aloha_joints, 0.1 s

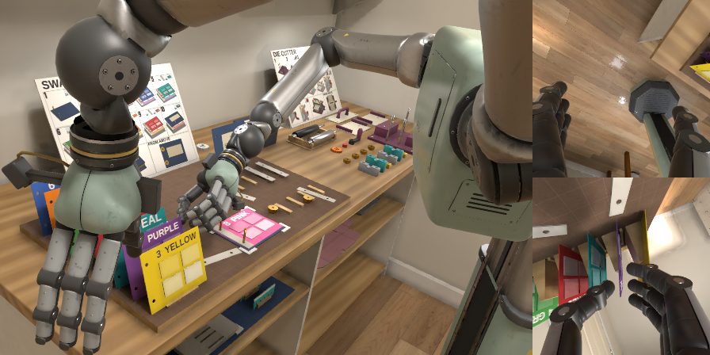R joints 85 49 -121 112 3 4 0, 519 -6 112, 27 85 -45, -85 43 31, 16, tips 0 -17 145, 23 16 146, 0 16 146, -23 16 147. L joints -25 141 13 107 -54 36 -134, 494 403 269, 0 0 -100, 0 -100 0, 126, tips 0 76 145, 23 -74 147, 0 -74 147, -23 -74 147. Torso joints 731. Base. Camera 307 786 610, 9 -90 -43, -98 -16 14
[-0.432, 2.453, 0.222, 1.866, -0.943, 0.629, -2.332, 1.00, 0.000, 0.076, 0.145, 0.023, -0.074, 0.147, 0.000, -0.074, 0.147, -0.023, -0.074, 0.147, 1.475, 0.852, -2.112, 1.954, 0.049, 0.068, 0.001, 0.12, 0.000, -0.017, 0.145, 0.023, 0.016, 0.146, 0.000, 0.016, 0.146, -0.023, 0.016, 0.147, 0.731, 0.000, 0.000, 0.000]

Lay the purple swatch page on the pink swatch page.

[-0.433, 2.453, 0.222, 1.866, -0.943, 0.629, -2.333, 1.00, 0.000, 0.076, 0.145, 0.023, -0.074, 0.147, 0.000, -0.074, 0.147, -0.023, -0.074, 0.147, 1.466, 0.832, -2.106, 1.937, 0.051, 0.064, 0.006, 0.12, 0.000, -0.018, 0.145, 0.023, 0.016, 0.146, 0.000, 0.016, 0.146, -0.023, 0.016, 0.147, 0.731, 0.000, 0.000, 0.001]
